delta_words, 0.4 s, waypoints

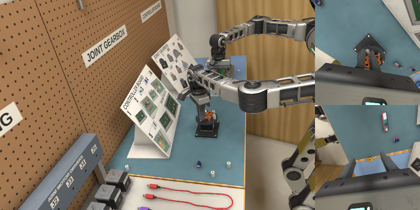R 220 595 1172, 0 100 0, -95 0 30, 73. L 84 628 922, 0 100 0, -27 0 96, 12. Base. Camera 728, -9 50 86, 98 18 0

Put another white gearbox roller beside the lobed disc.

R right 0 tipaway 0 L down 8 tipaway 0 open 12 B500500500
